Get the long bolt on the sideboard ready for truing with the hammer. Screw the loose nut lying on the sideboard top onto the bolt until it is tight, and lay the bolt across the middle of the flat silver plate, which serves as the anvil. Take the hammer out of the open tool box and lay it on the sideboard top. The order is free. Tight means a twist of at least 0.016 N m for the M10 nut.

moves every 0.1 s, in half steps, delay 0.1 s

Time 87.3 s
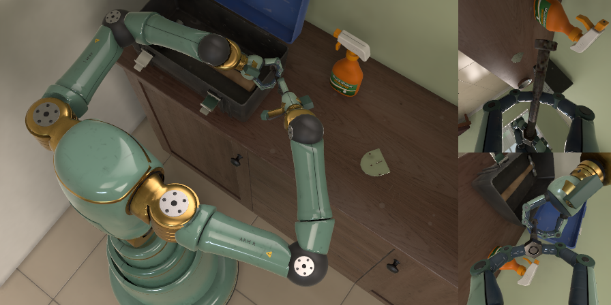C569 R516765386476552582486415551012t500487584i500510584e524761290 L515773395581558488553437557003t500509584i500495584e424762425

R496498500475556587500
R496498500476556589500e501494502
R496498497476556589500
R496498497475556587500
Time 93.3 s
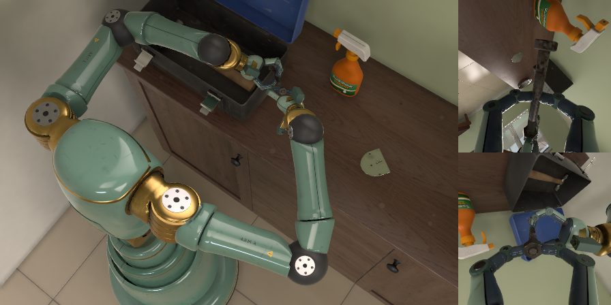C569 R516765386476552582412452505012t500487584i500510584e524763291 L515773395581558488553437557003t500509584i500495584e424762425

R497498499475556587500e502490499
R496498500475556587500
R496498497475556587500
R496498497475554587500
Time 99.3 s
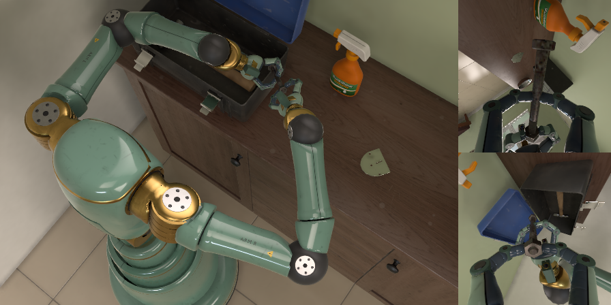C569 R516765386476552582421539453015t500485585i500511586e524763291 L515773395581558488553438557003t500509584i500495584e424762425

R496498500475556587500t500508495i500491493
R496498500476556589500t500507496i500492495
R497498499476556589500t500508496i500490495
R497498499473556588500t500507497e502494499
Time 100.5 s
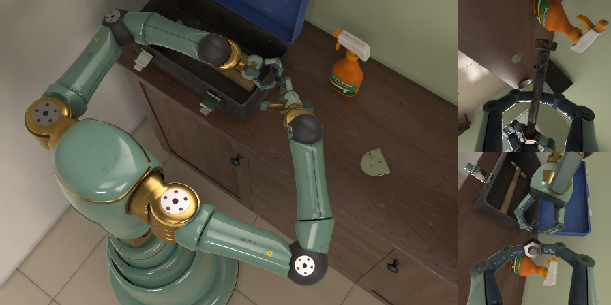C569 R516765386477552582524421557012t500487584i500510584e524762290 L515773395581558488553437557003t500509584i500495584e424762425

R497498499473556588500
R497498499474556590500
R496498500476556589500
R495498498475556587500
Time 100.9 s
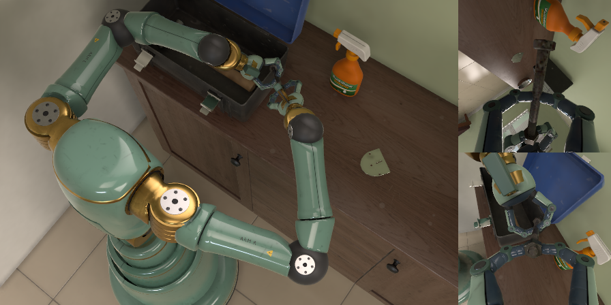C569 R516765386476552582585470544012t500487584i500510584e524761291 L515773395581558488553437557003t500509584i500495584e424762425

R496498497475556587500
R497498499476556589500
R497498499476556589500
R497498499475556587500e503492501
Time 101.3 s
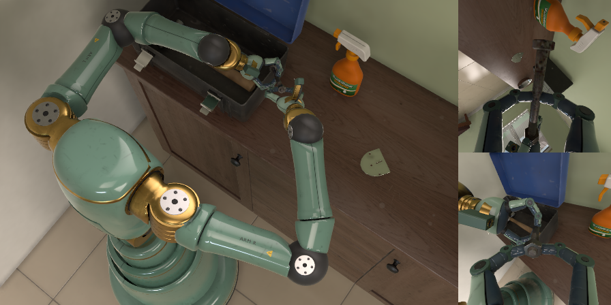C569 R516765386476552582593537503012t500487584i500510584e524761291 L515773395581558488553438557003t500509584i500495584e424762425

R496498500475556587500
R496498500475556587500
R497498499475552583500t500505497i500492497
R497498499484534552500t500502499i500497499
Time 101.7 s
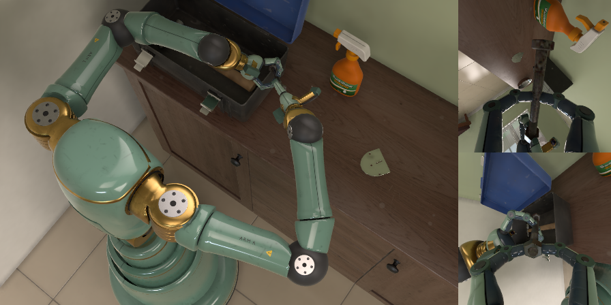C569 R516766386476552582544581461012t500487584i500510584e524760290 L515773395581558488553438557003t500509584i500495584e424762425

R496498500495512518500t500499500i500501500
R496498500499502503500t500497500i500503500
R497498499t500495500i500505499
R497498499500500500500t500494500i500507500
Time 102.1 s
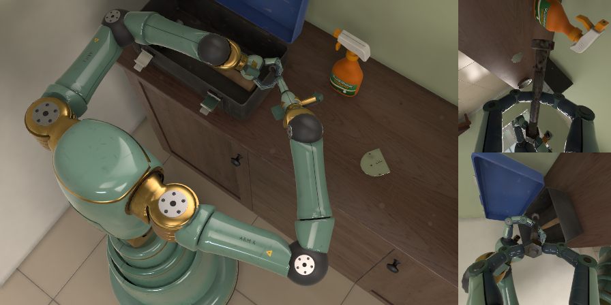C569 R516766386476552582526585454017t500485585i500512585e524760290 L515773395581558488553438557003t500509584i500495584e424762425

Rt500497500
hold
hold
R497498499512476464500
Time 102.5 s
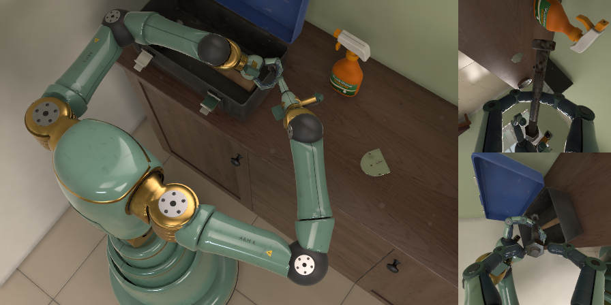C569 R516765386476552582526585454027t500481585i500518584e524760290 L515773395581558488553438557003t500509584i500495584e424762425

R497498499521454426500
R496498500525446413500
R496498500525444413500
R497498499525444413500
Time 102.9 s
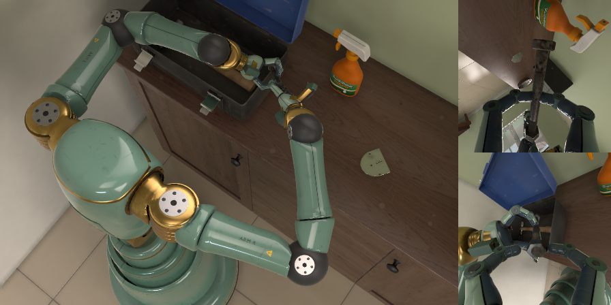C569 R516765386476552582576562483027t500481585i500519584e524760290 L515773395581558488553438557003t500509584i500495584e424762425

R497498499524444411500
R496498500524444411500
R496498500525444413500
R497498499527444412500
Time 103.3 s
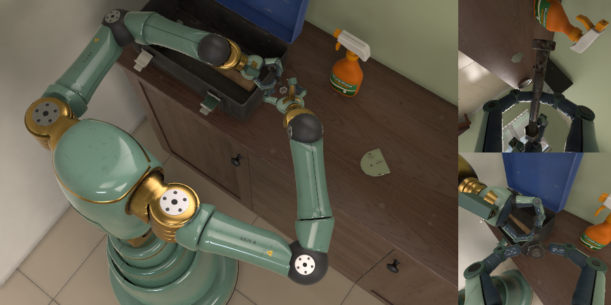C569 R516765386476552582596501527027t500481585i500519584e524761291 L515773395581558488553438557003t500509584i500495584e424762425

R497500499526444410500
R497498499524444411500
R497498499525444413500e503494505
R497498499525444413500
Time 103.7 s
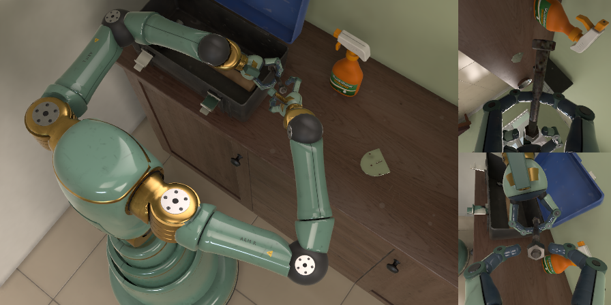C569 R516766386476552582557439555027t500481585i500519584e524762291 L515773395581558488553438557003t500509584i500495584e424762425

R497498499524444411500
R496498500524444411500
R496498500525444413500
R497498499525444413500
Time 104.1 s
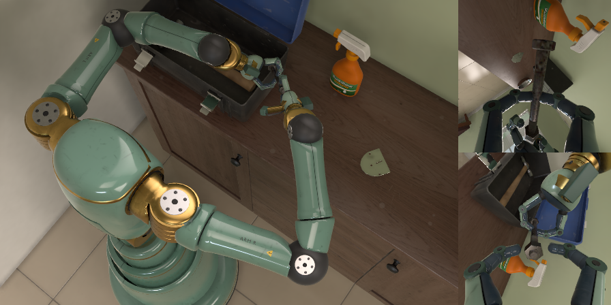C569 R516765386476552582482415549027t500481585i500519584e524761291 L515773395581558488553438557003t500509584i500495584e424762425

R497498499524444411500
R496498500524444411500
R496498500525444413500
R497498499525444413500
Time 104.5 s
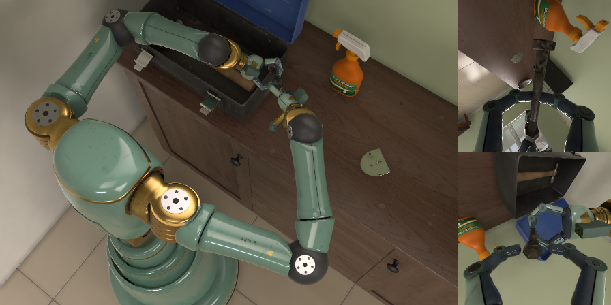C569 R516765386476552582419443513027t500481585i500519584e524762291 L515773395581558488553438557003t500509584i500495584e424762425

R497498499526444410500
R496498500526442410500
R496498500525442413500
R497498499525444413500
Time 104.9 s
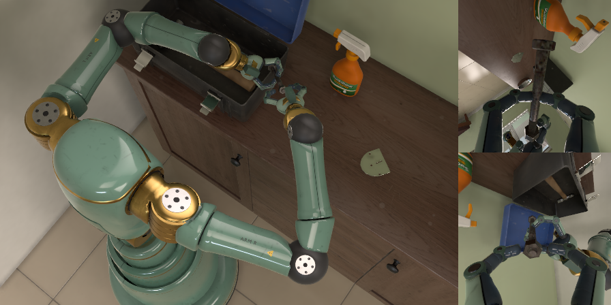C569 R516765386476552582406507468027t500481585i500519584e524763291 L515773395581558488553438557003t500509584i500495584e424762425

R497498499523448418500t500507500i500495500
R497498499516468448500
Ri500495500
Ri500495500
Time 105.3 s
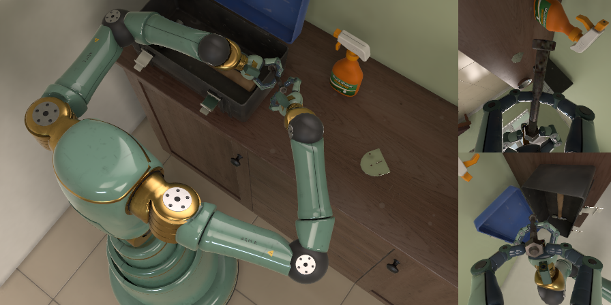C569 R516765387476552582433552447017t500486585i500515585e524764292 L515773395581558488553438557003t500509584i500495584e424762425

R495500498498504505500i500495500
R496500500488524536500t500497500i500499500
R497498499480544569500t500500498i500496498e502492504
R497498499476554584500t500504497i500493496
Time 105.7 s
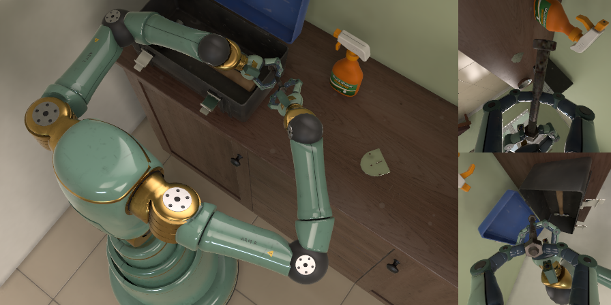C569 R516766386476552582419535454016t500485585i500512585e524764291 L515773395581558488553438557003t500509584i500495584e424762425

R497498499475556587500t500507496i500491495
R496498500475556587500
R496498500475556587500t500508497i500491496
R497498499475556587500
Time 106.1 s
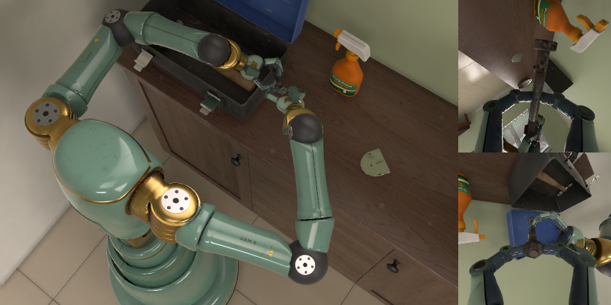C569 R516766387476552582405469492012t500487583i500510584e524762291 L515773395581558488553437557003t500509584i500495584e424762425

R497498499475556587500t500507497i500490495
R497498499475556587500
R496498500475556587500
R496498500475556587500
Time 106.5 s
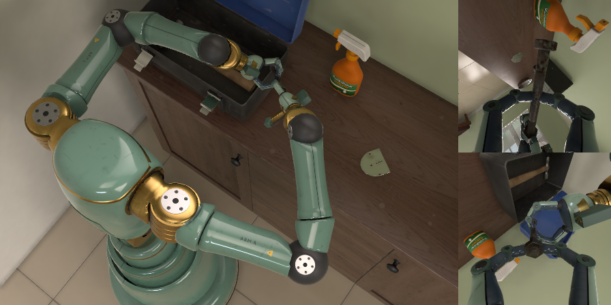C569 R516765387476552582450421536012t500488584i500511584e524762291 L515773395581558488553437557003t500509584i500495584e424762425

R497498499475554587500
R497498499475556587500
R496498500475556587500
R496498500475556587500
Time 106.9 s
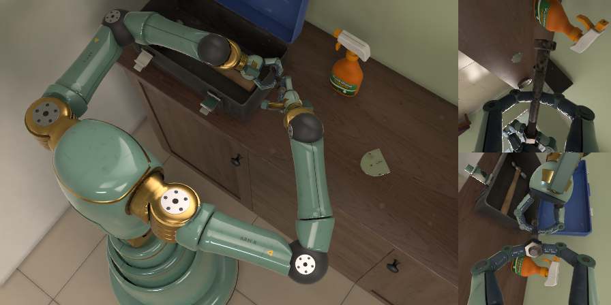C569 R516765387476553582525422557012t500488584i500511584e524762291 L515773395581558488553437557003t500509584i500495584e424762425

R497500499475556587500
R497500499475556587500
R497498499475556587500e502492499
R496498500475556587500
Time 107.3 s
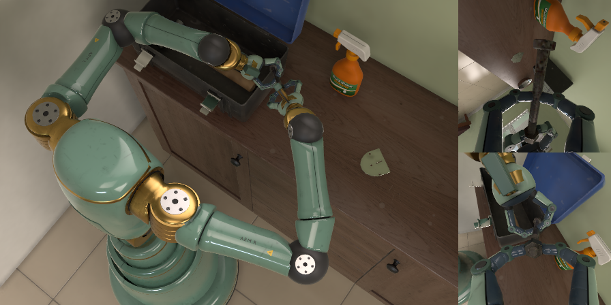C569 R516766387476552582585471544012t500488584i500511584e524762291 L515773395581558488553438557003t500509584i500495584e424762425

R496498500475556587500
R497498499475556587500
R497498499475556587500
R496498500475556587500
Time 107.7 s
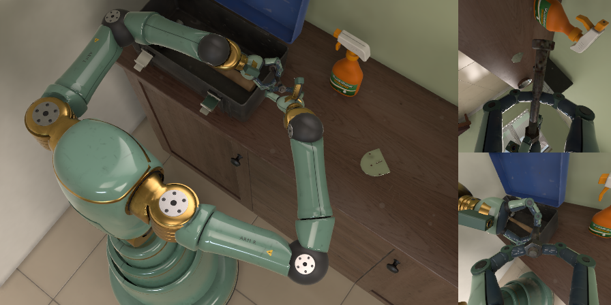C569 R516766387476552582593537503012t500488584i500511584e524761291 L515773395581558488553438557003t500509584i500495584e424762425

R496498500475556587500
R497498499475556587500
R497498499477552582500t500505497i500492497
R496498500484532552500t500502499i500497499
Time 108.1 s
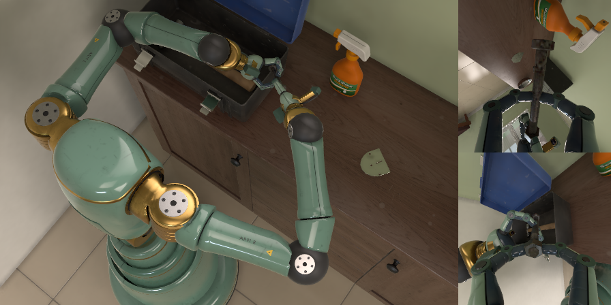C569 R516766387476552582544581461012t500488584i500511584e524760291 L515773395581558488553438557003t500509584i500495584e424762425

R496498500495512518500t500499500i500501500
R497498499t500497500i500503500
R497498499500500500500t500495500i500504500
Rt500494500i500507500
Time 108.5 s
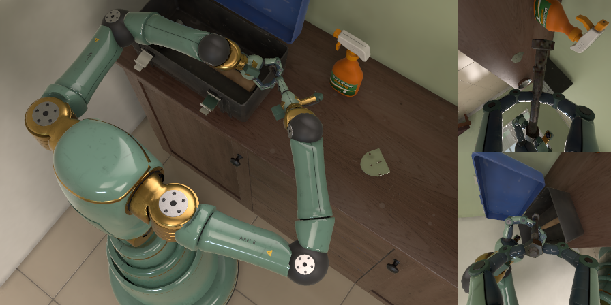C569 R516766387476552582527585454017t500485585i500513584e524760291 L515773395581558488553438557003t500509584i500495584e424762425

Rt500496500i500505500
Rt500499500
hold
R497498499501496493500
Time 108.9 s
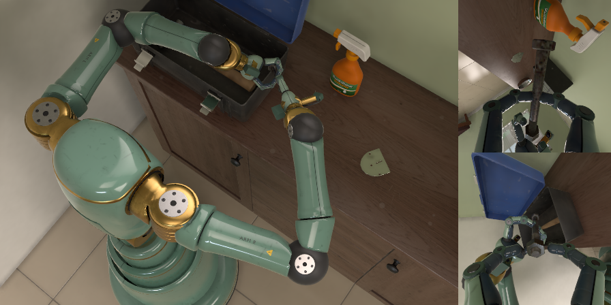C569 R516766387476552582527585454026t500481585i500518584e524760291 L515773395581558488553438557003t500509584i500495584e424762425

R497498499511476462500
R496500500520456429500
R496498500524446416500
R497498499527444412500
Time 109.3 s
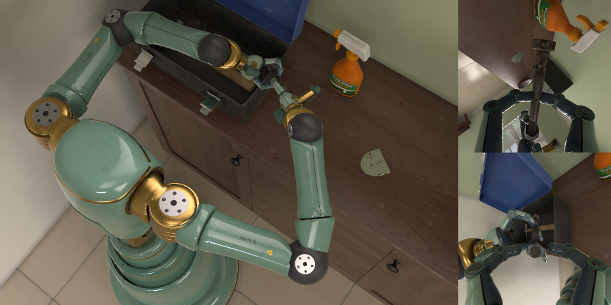C569 R516766387476553582564572472026t500481585i500518584e524761291 L515773395581558488553438557003t500509584i500495584e424762425

R497498499526442410500
R496498500526442410500
R496498500526444410500
R497498499526444410500e502498504
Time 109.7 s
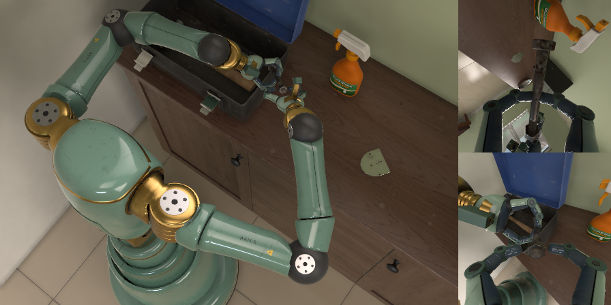C569 R516766387476552582597516518026t500481585i500518584e524761291 L515773395581558488553438557003t500509584i500495584e424762425

R497498499524444411500
R497498499524442411500
R497500499526442410500
R497498499526442410500
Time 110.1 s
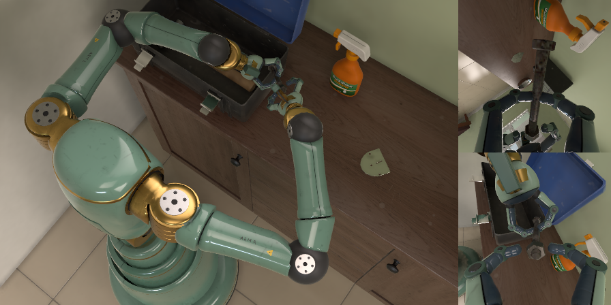C569 R516766387476553582569450553026t500481585i500518584e524761291 L515773395581558488553438557003t500509584i500495584e424762425

R496498500524444411500
R496498500526444410500
R496498500526442410500
R497498499524442411500
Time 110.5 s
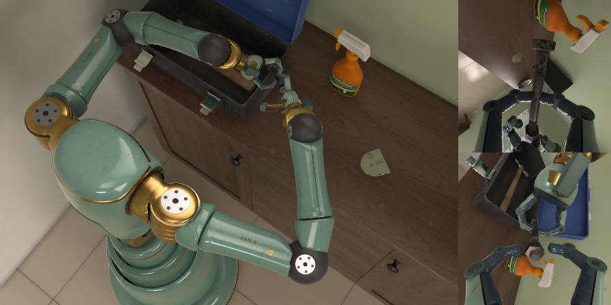C569 R516766387477552582496415553026t500481585i500518584e524762291 L515773395581558488553438557003t500509584i500495584e424762425

R497498499524442411500
R497498499526444410500e501496502
R497498499527444412500
R495498498524442411500
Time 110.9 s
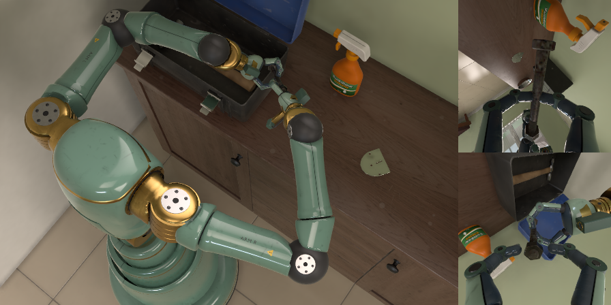C569 R516766387477552582427435520026t500481585i500518584e524762291 L515773395581558488553438557003t500509584i500495584e424762425

R496498500524442411500
R497498499526444410500
R497498499526444410500
R497498499524442411500
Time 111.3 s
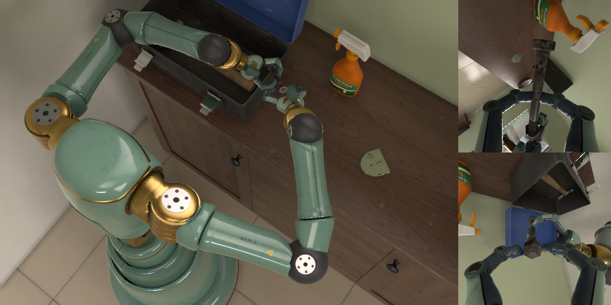C569 R516766387477552582403496475026t500481585i500518584e524763291 L515773395581558488553438557003t500509584i500495584e424762425

R497498499524442411500
R496498500525448417500t500506500i500495501
R496498500516468448500
R497498499504488480500t500505500i500495500
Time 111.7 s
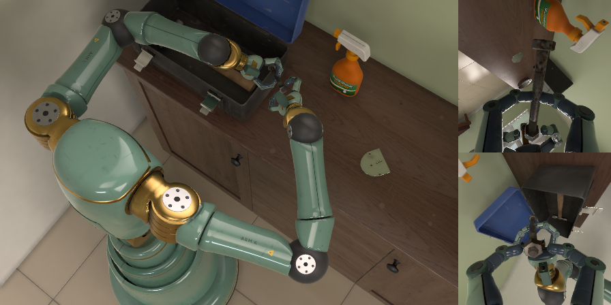C569 R516766387476552582436555446021t500484585i500517585e524763292 L515773395581558488553438557003t500509584i500495584e424762425

Ri500495500
R497498499499504507500i500495500
R496498500491524537500t500497500i500497500
R497500499480546569500t500500498i500496497
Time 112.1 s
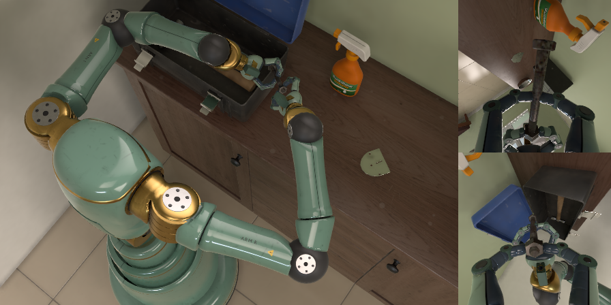C569 R516765387476552582434553447015t500486585i500512586e524763292 L515773395581558488553438557003t500509584i500495584e424762425

R497500499474556585500t500504496i500493495
R497498499475556587500t500508495i500491494
R496498500475556587500t500507497i500492496
R497498499476558589500t500507497i500491496e501492497
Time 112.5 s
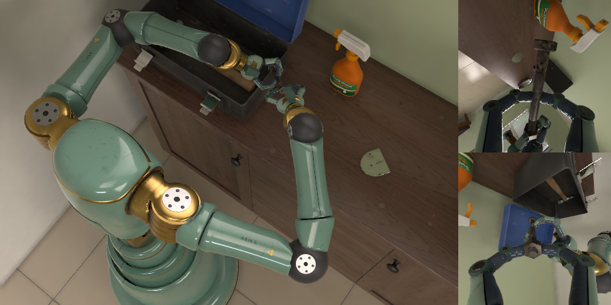C569 R516766387476553582403492477012t500487583i500510584e524763292 L515773395581558488553438557003t500509584i500495584e424762425

R497498499476558589500
R495496498476556589500t500507497i500490495
R496498500473556588500
R497498499473556588500
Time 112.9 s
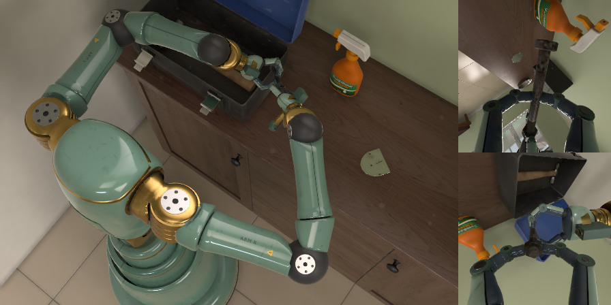C569 R516766387476552582430433523012t500487584i500511584e524762291 L515773395581558488553437557003t500509584i500495584e424762425

R497498499476558589500
R497498499476558589500
R495498498475556587500
R496498500475556587500
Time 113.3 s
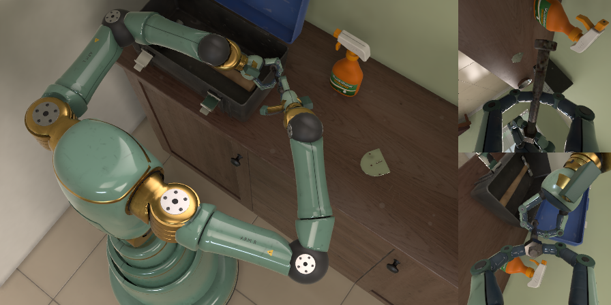C569 R516766387476553582501416554012t500488584i500511584e524762291 L515773395581558488553437557003t500509584i500495584e424762425

R497498499475558587500
R497498499476558589500
R497498499476556589500
R497498499474556590500
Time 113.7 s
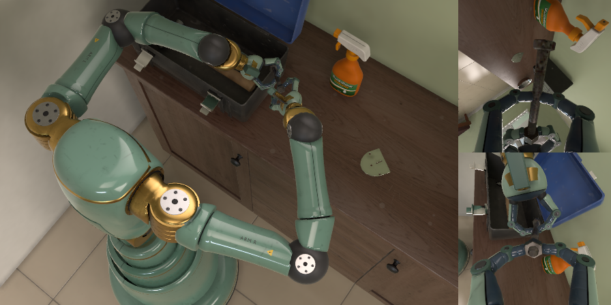C569 R516766387477552582571452551012t500487584i500510584e524762291 L515773395581558488553437557003t500509584i500495584e424762425

R496500500473558588500
R495500498475558587500
R495498498476556589500
R497496499476556589500e503490501
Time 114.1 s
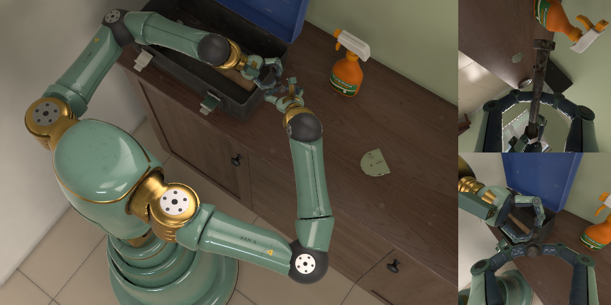C569 R516766387477553582597518516012t500487584i500510584e524761291 L515773395581558488553438557003t500509584i500495584e424762425

R497498499475558587500
R497498499475558587500
R497498499476556589500
R497498499477552582500t500505497i500492497
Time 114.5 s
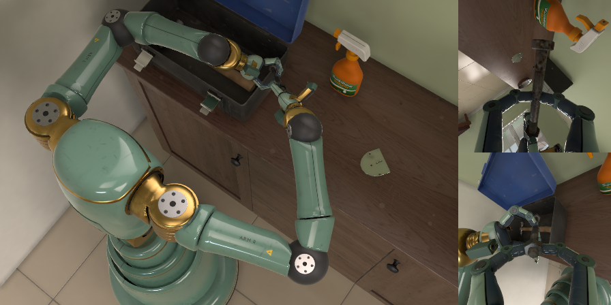C569 R516766387477553582562573471012t500487584i500510584e524760291 L515773395581558488553438557003t500509584i500495584e424762425

R496498500484534552500t500502499i500497499
Rt500499500i500501500
R497498499499502503500t500497500i500503500
R497498499t500495500i500504499
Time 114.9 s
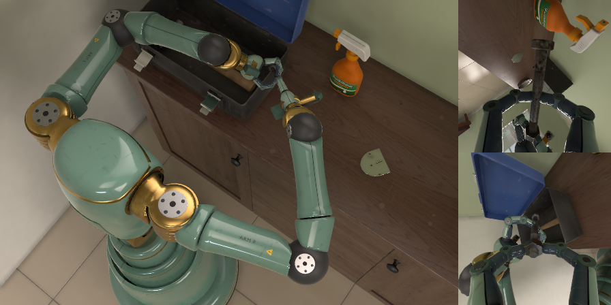C569 R516766387477553582529584454015t500486585i500512585e524760291 L515773395581558488553438557003t500509584i500495584e424762425

Rt500494500i500507500
R496498500500500500500t500497500
Ri500503501
hold
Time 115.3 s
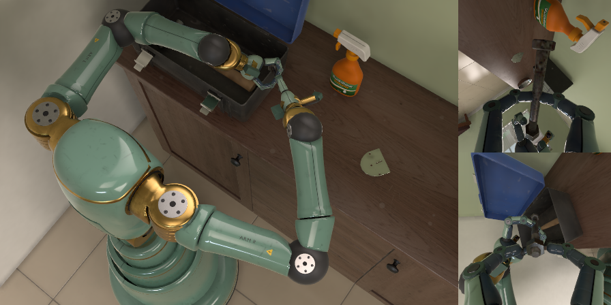C569 R516766387477553582529584454026t500481585i500518584e524760291 L515773395581558488553438557003t500509584i500495584e424762425

R497498499501496493500
R497498499511476462500
R497498499520454431500
R497498499524446416500
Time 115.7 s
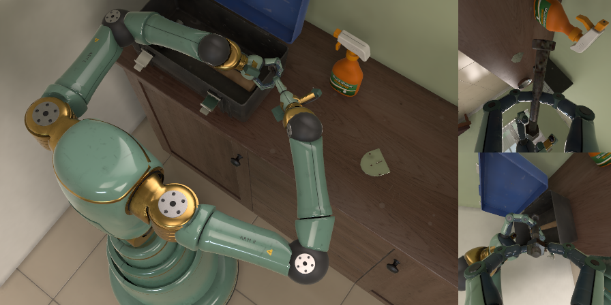C569 R516766387477553582550579464026t500481585i500518585e524760291 L515773395581558488553438557003t500509584i500495584e424762425

R496498500525444413500
R496500500525444413500
R497498499525444413500
R497498499524444411500
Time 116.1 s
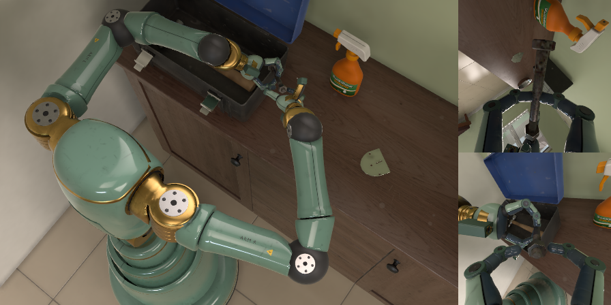C569 R516766387476553582594532507026t500481585i500518585e524761291 L515773395581558488553438557003t500509584i500495584e424762425

R497498499524444411500
R496498500525442413500
R496498500525442413500
R497498499524444411500
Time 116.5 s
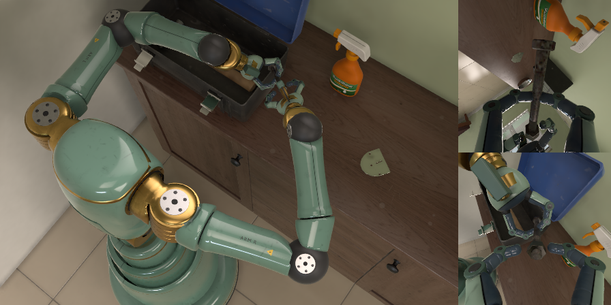C569 R516766387476553582582465546026t500481585i500518585e524761291 L515773395581558488553438557003t500509584i500495584e424762425

R497498499524444411500
R496498500525442413500
R497498499525442413500e502498504
R497498499524444411500
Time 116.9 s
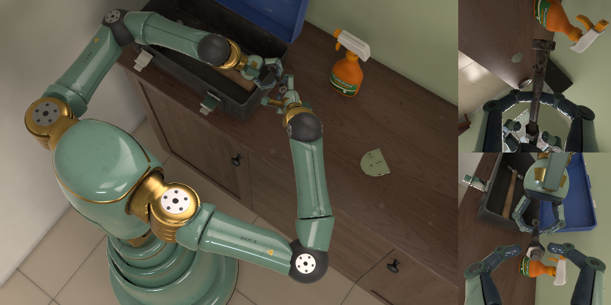C569 R516766387476553581518420557026t500481585i500518585e524762292 L515773395581558488553438557003t500509584i500495584e424762425

R497498499526444410500
R496498500525442413500
R496498500525444413500
R497498499524444411500
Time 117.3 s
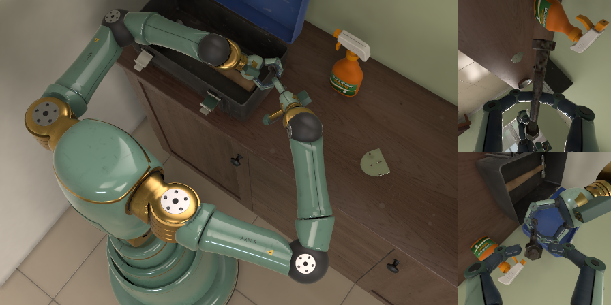C569 R516766387476553582443424532026t500481585i500518585e524762291 L515773395581558488553438557003t500509584i500495584e424762425

R497498499524444411500
R497498499525442413500
R497498499525442413500
R496498500524444411500
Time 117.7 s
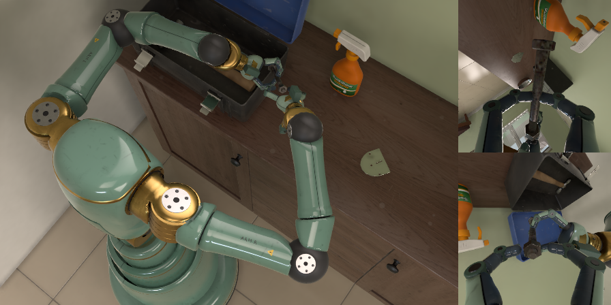C569 R516766387476553582404476487026t500481585i500518585e524763292 L515773395581558488553438557003t500509584i500495584e424762425

R496498500524444411500
R497498499525444413500e501498502
R497500499523448418500t500507500i500495500
R497498499516468448500
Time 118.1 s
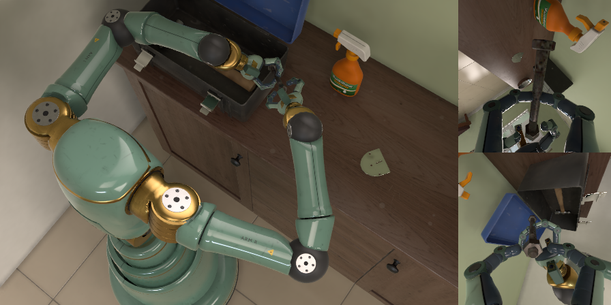C569 R516766387477553582423542451026t500481585i500518585e524763292 L515773395581558488553438557003t500509584i500495584e424762425

R497498499505488482500i500495500
Ri500495500
R496498500498504505500t500497500i500495500
R496498500490524536500t500498499i500498499
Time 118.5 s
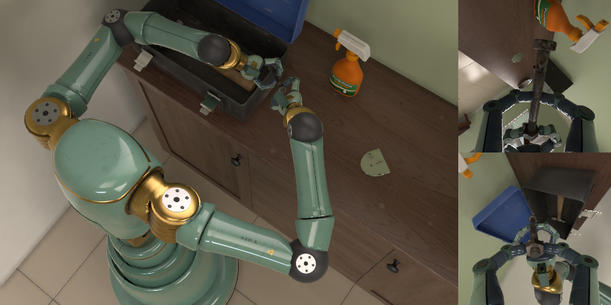C569 R516766387477553582435554446015t500487585i500513586e524763292 L515773395581558488553438557003t500509584i500495584e424762425

R497498499481546568500t500502497i500495496
R497498499476554584500t500507496i500492495
R496498500475556587500i500492495
R497498499475558587500t500508497i500490495
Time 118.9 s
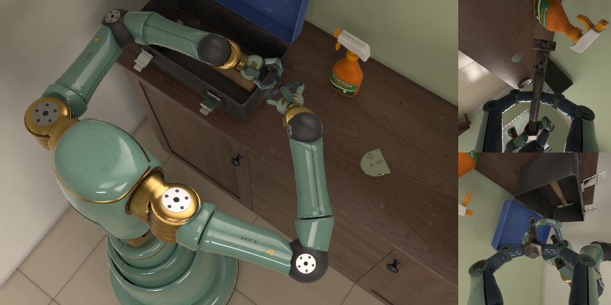C569 R516766387477553582405506469013t500487583i500510584e524763292 L515773395581558488553438557003t500509584i500495584e424762425

R497498499476558589500t500507497
R497498499476556589500
R497498499475556587500
R496498500475556587500
